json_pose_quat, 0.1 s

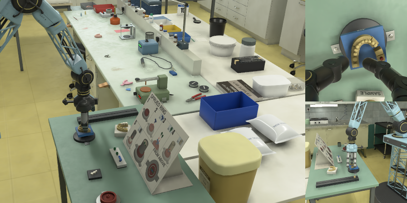R 593 -80 937, 3 4 -100, 55 84 5, 21, tips 0 -24 176, 30 122 160, 0 21 178, -30 125 157. Camera -192 -1585 1974, 55 69 -47, 79 -61 3
{"arm": {"position": [0.593, -0.080, 0.937], "rotation": [0.010, 0.286, 0.958, 0.021], "gripper": 0.021, "thumb": [0.000, -0.024, 0.176], "index": [0.030, 0.122, 0.160], "middle": [0.000, 0.021, 0.178], "ring": [-0.030, 0.125, 0.157]}}

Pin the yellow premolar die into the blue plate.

{"arm": {"position": [0.599, -0.066, 0.954], "rotation": [0.008, 0.210, 0.977, 0.022], "gripper": 0.022, "thumb": [0.000, -0.025, 0.176], "index": [0.030, 0.125, 0.156], "ring": [-0.030, 0.123, 0.157]}}
